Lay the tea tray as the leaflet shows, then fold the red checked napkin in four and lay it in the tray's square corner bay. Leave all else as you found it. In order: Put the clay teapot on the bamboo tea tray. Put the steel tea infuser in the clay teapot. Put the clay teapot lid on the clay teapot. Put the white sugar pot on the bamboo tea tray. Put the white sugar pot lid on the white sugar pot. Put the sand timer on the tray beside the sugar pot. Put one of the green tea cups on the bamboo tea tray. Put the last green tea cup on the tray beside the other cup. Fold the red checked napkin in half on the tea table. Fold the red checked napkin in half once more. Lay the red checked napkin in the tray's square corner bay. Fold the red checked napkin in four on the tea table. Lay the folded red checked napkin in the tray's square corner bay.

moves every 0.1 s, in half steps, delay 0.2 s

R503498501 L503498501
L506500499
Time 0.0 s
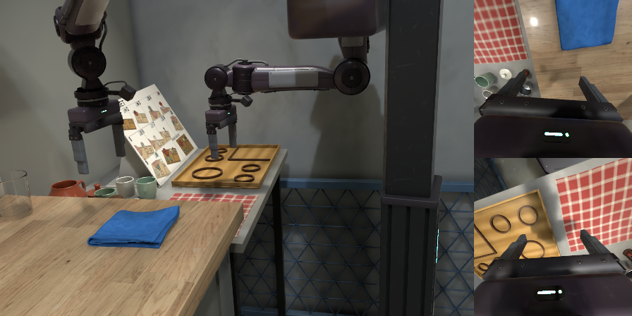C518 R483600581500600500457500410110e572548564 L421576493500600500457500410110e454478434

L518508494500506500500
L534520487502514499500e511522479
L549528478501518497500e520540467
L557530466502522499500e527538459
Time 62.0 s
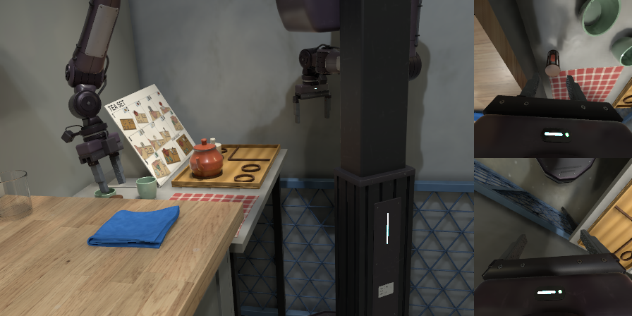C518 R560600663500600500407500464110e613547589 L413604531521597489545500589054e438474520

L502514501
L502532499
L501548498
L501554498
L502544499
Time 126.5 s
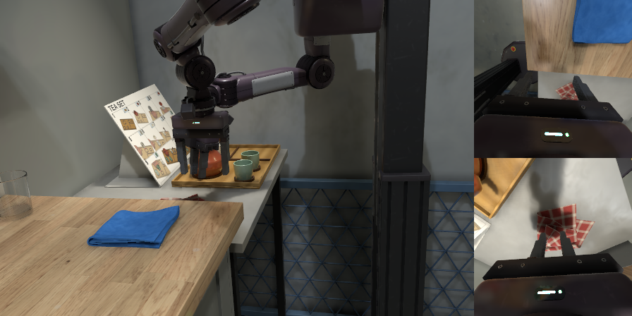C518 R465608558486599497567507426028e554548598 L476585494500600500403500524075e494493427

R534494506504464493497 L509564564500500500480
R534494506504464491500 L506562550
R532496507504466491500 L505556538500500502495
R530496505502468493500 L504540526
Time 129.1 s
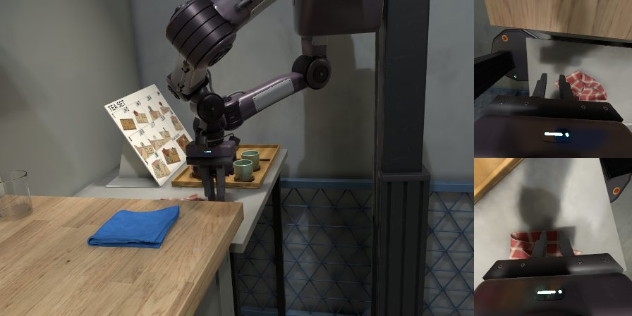C518 R476628554501600500576500435025e551547596 L478607516500600500403500524024e484509448

R497504505500500500490
R496504507500500500491
R496504509500500500493
R496504509
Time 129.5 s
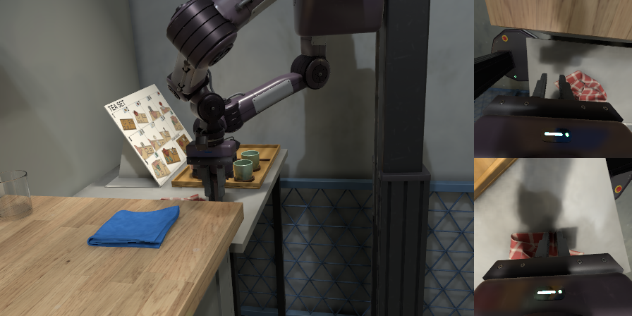C518 R475630554500600500575500434009e550547596 L478607516500600500403500524024e484509448

R496504509500500500495
hold
hold
hold
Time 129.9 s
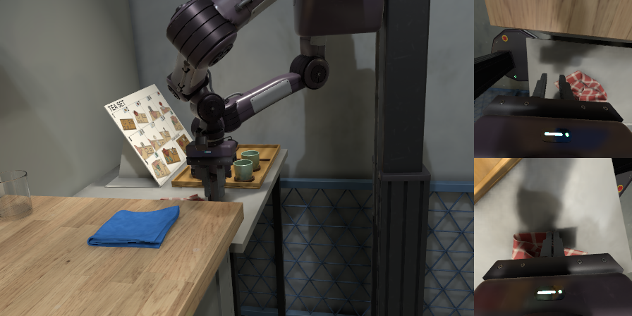C518 R474630555500600500575500434002e549547596 L478607516500600500403500524024e484509448

R506494509500494500500
R512484516500490500500
R516478525500482500500
R521480534500476500500
R524486539500472500500
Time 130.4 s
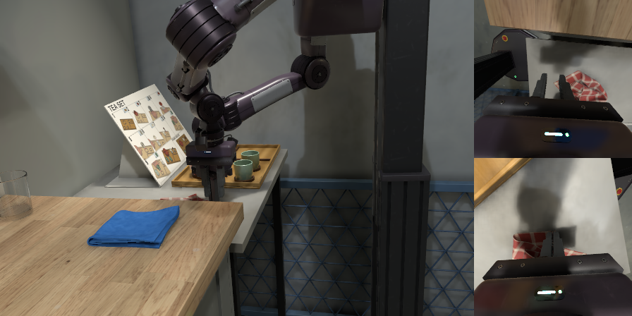C518 R475628557500600500578500437002e551547597 L478608516500600500403500524024e484509448

R524490541500470498500
R521492536500474498500 L502500500
R518494531500478500500
R511496522500484500500
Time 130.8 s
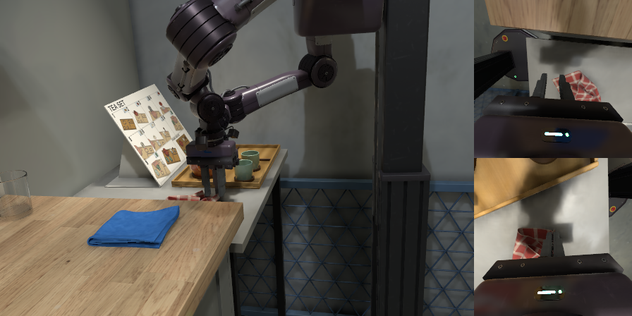C518 R479625565500600500589500454002e557547601 L478607516500600500403500524024e484509448

R507496513500492500500
R505498505
hold
hold
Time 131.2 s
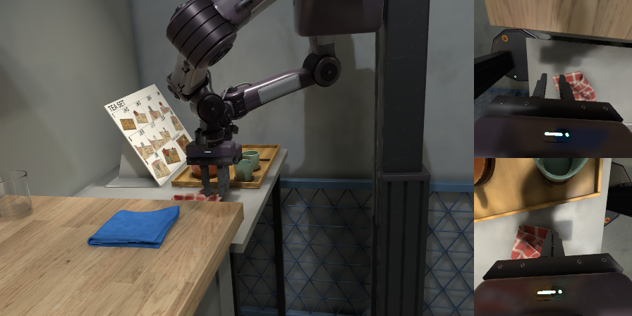C518 R482624570501600500594499465002e560547604 L478608516500600500403500524024e484509448

hold
hold
R500498500500498500500
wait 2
R502500500
hold
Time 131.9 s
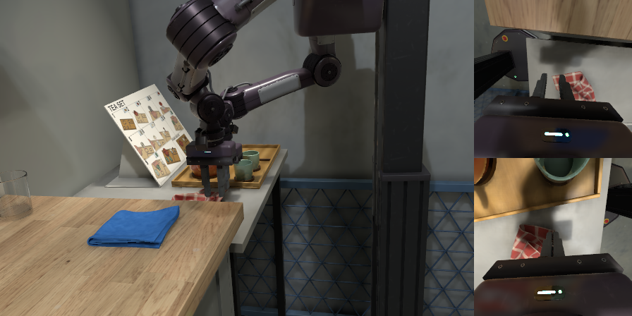C518 R482624570501600500594499466002e560547603 L478608516500600500403500524024e484509448

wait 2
L500510508500494500500
L498526519500488500500
L497548532500480500500
L496564542500472500500
L496564544500470500500
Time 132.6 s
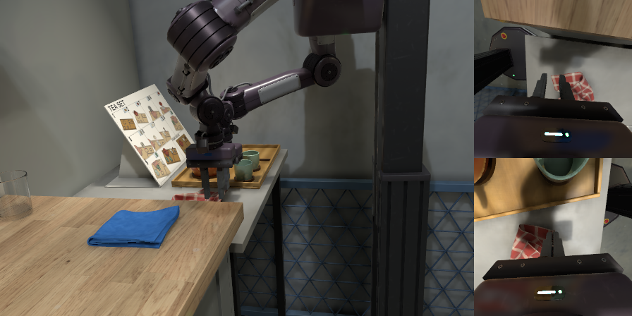C518 R482624570501600500594499466002e560547604 L477610518500600500402500520024e484511451

L497556538500474500500
L497540523500484502500
L501526512502492501500
L501520504502496500500e499504515
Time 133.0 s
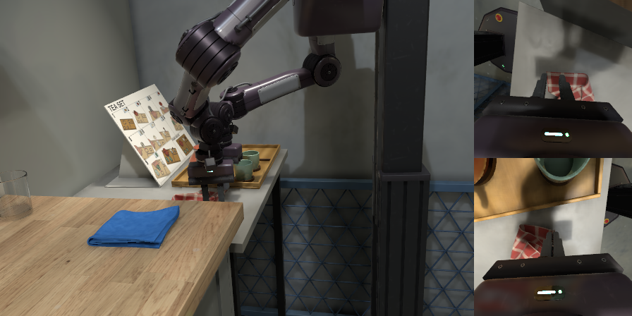C518 R482624570501600500594499466002e560547604 L476624527501600499400501499024e486520462

L500518502500498500492
L496510501
L496502499500500500485
L494502499
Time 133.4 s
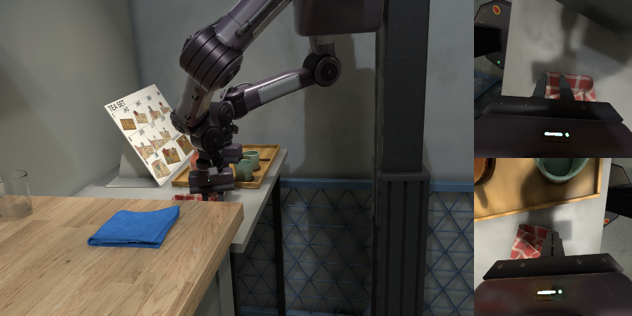C518 R482624570501600500594499466002e560547604 L476630529501600500400501495024e486521465

L494502499500500500490
L495502497500500500495
L493502498
hold
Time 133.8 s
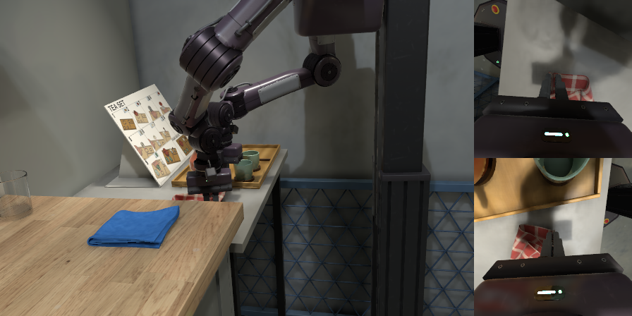C518 R482624570501600500594499466002e560547604 L474630529501600500400501494008e486521466

hold
hold
hold
hold
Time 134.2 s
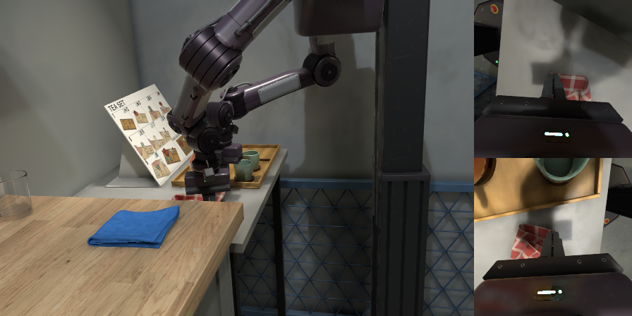C518 R482624570501600500594499466002e560547604 L473630529500600500400500494002e486521466

R499484496500496500500 L498494492500506500500
R494468493500490502500 L494482485500514500500
R486454493501488504500 L488462476500522500500
R481444496503490505500 L482448469500528500500
R476438502504492507500 L476438469500532500500
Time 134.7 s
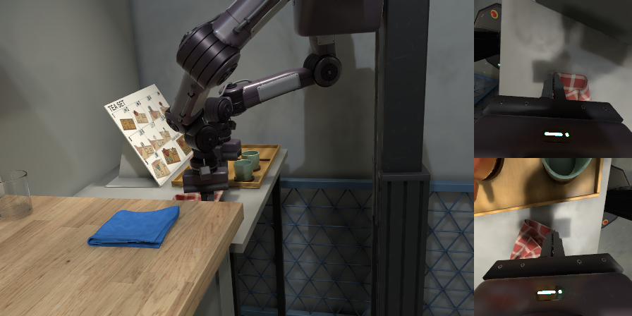C518 R480620569500600500596500471002e560547603 L472627527500600500400500502002e485520464

R471436509503494512500 L471432472500530502500
R468436514503498514500 L465430482502518510500
R467438516503500514500 L462428489504506516500
R463438517503500514500 L459428493504500517500e491460471
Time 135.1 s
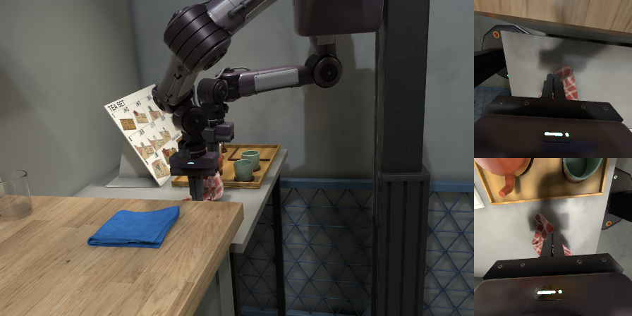C518 R474606570492600502597508476002e560547599 L466613520499600501403498523002e482511456

R463438517503500514500 L455428501504500517500
R461436516504500516500 L454428505504500516500
R459438516504500516500 L452430507503500514500
R457440517506500515500 L450432508504500516500
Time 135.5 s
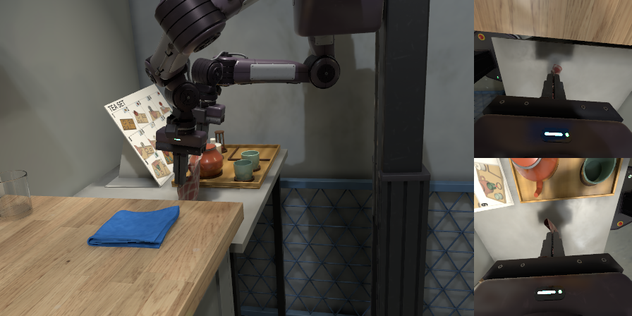C518 R466592574482598504595519476002e558548598 L456597520486599504404485524002e480503449

R454440513504500516500 L451432510502500518500
R456442513504500516500 L451432512504500517500
R456442513504500516500 L449432512504500517500
R456442513504500516500 L448434513504500517500
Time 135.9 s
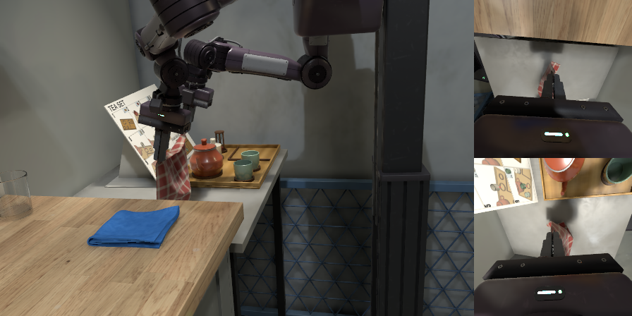C518 R455579577471595507592530477002e552547598 L444582522474596507407473523002e479497447

R456444513504500516500 L448436515504500517500
R460448512503500514500 L450438514504500517500e490472502
R465454510503500512500 L456442513504500516500
R475464508502500510500 L469456509502500510500
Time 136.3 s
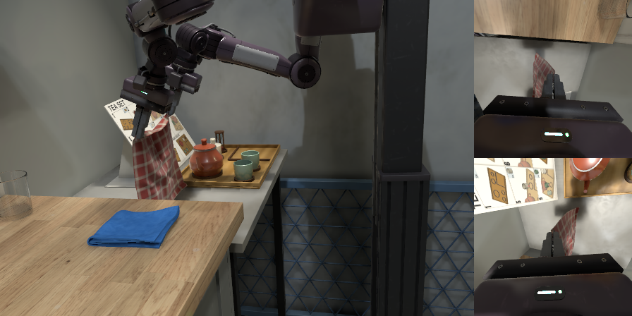C518 R445566580460591510588541478002e545547599 L432568524461592510411460522002e477492446

R485476506502500508500 L483474506501500506500
R494488501 L493488504
hold
hold
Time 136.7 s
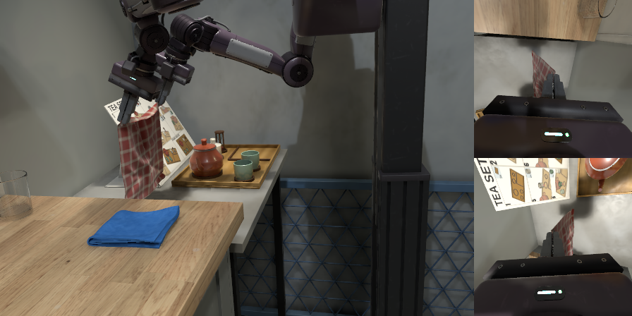C518 R440560581455588512586547479002e540545601 L426560526455589512414454522002e476487446

hold
hold
hold
L504498501
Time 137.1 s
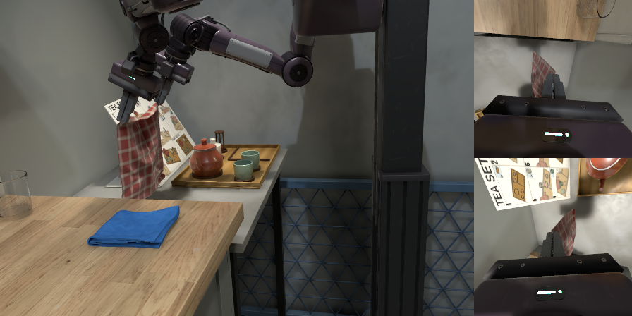C518 R440560581455588512586547479002e540545601 L426560526455589512414454521002e476487446

hold
hold
hold
hold
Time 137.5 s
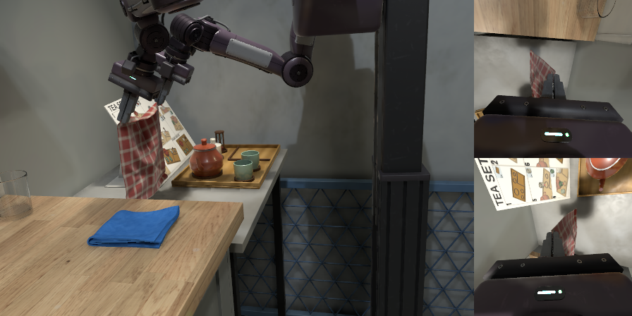C518 R440560581455588512586547479002e540545601 L426560526455589512414454521002e476487446

hold
hold
hold
hold
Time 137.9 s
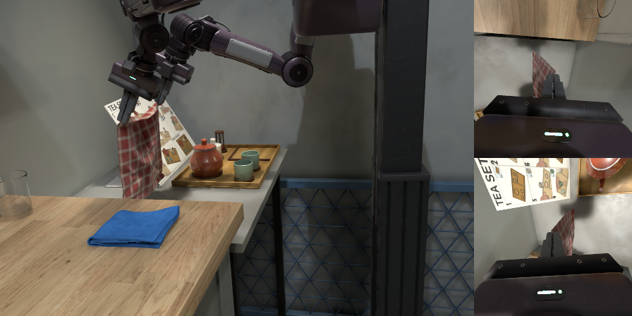C518 R440560581455588512586547479002e540545601 L426560526455589512414454521002e476487446

hold
hold
hold
hold
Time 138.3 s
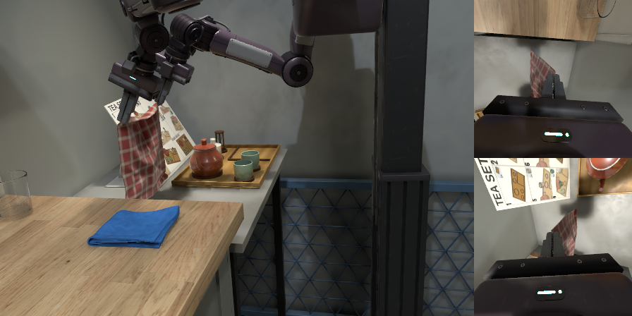C518 R440560581455588512586547479002e540545601 L426560526455589512414454521002e476487446

hold
hold
hold
hold
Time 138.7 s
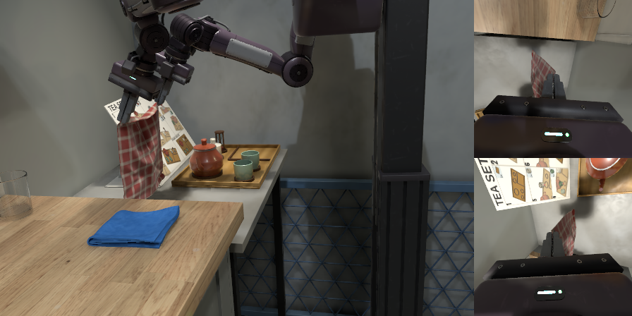C518 R440560581455588512586547479002e540545601 L426560526455589512414454521002e476487446

hold
hold
hold
hold
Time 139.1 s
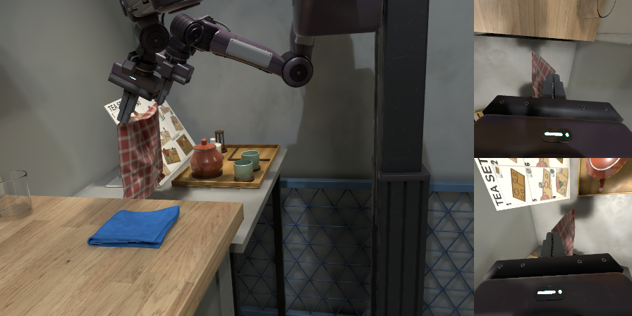C518 R440560581455588512586547479002e540545601 L426560526455589512414454521002e476487446

hold
hold
hold
hold
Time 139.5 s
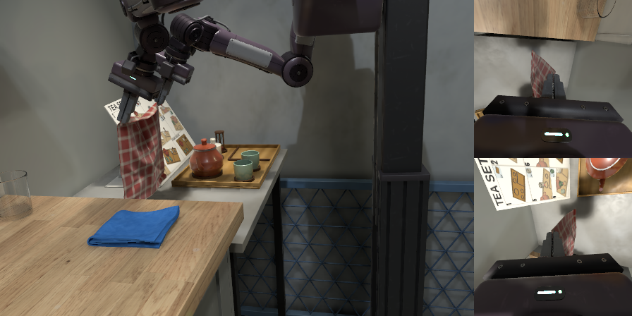C518 R440560581455588512586547479002e540545601 L426560526455589512414454521002e476487446

R507516502500500498500 L508516498
R515536503499500494500 L514538497497498497500
R534552496498498492500 L531552491496498493500
R553560491495498489500 L551560488498500490500
R565558488495500489500 L564558484497500488500
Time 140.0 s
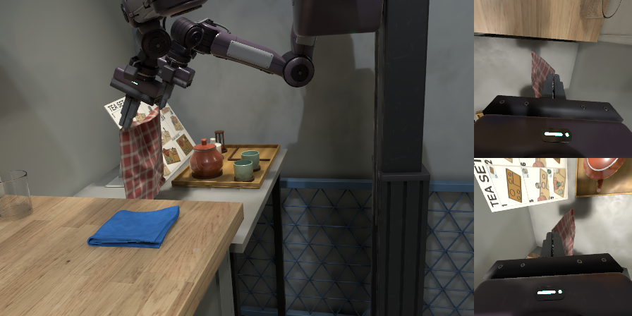C518 R441564581457589511587545478002e541545602 L427564525456589511413455521002e476489447

R570552485497500488500 L570552483497500488500
R570552483497500488500 L572552483497500488500
R570554483497500486500 L570554483497500486500e509516494
R568554485497500486500 L568554483497500486500
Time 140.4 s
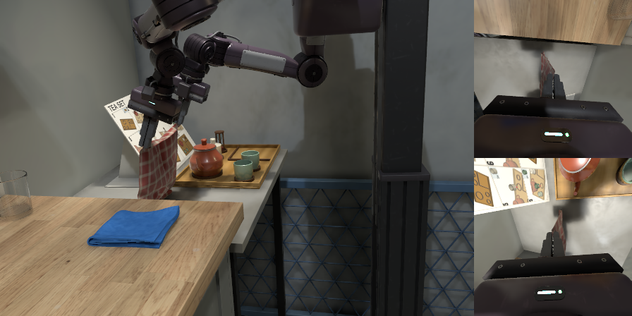C518 R454577578464593509590537478002e552547604 L440577522464593509410463522002e479495445

R568554483497500486500 L568554483497500486500
R568556483497500486500 L568554483497500486500
R568558483497500486500 L566556484497500486500
R568558483497500486500 L566558484497500486500
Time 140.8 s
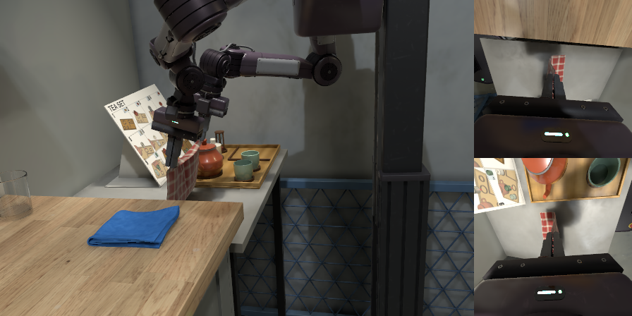C518 R469589574474596506594527477002e562546606 L455589518474596506406473523002e482499443

R564558484496500484500 L564558484497500486500
R562560485496500484500 L562560485496502484500
R562562485496500484500 L561562487496502484500
R561562487497500486500 L562562485497500486500e509524510
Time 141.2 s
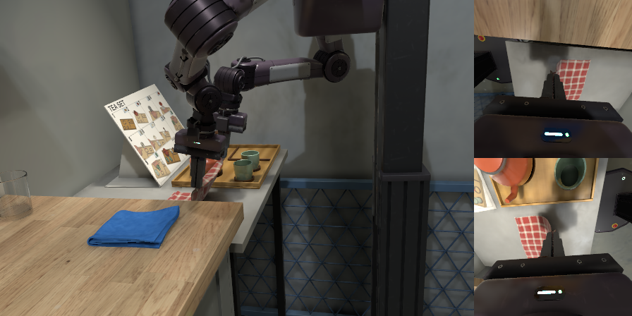C518 R483602571485599504596516476002e569545610 L469602515484599504404483523002e485505442

R563562487495500487500 L563560487497500488500e509522510
R560560485495500489500 L558558486498500490500
R554554487498500492500 L554554487498500492500
R541540490499500496500 L541540490499500494500
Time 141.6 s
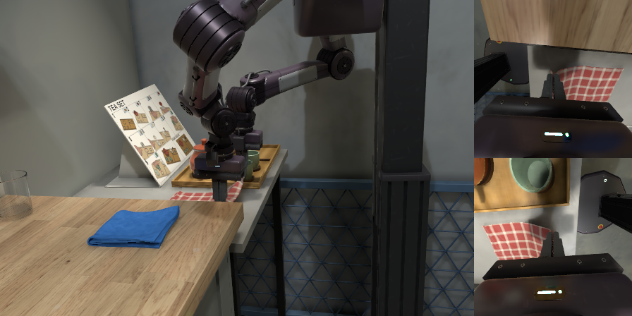C518 R497616568496600501597505476002e572544613 L482616512495600501403494524002e488510444

R525524494499500496500 L525524494499500496500
R514510497 L512512497
R506502499
L502498500
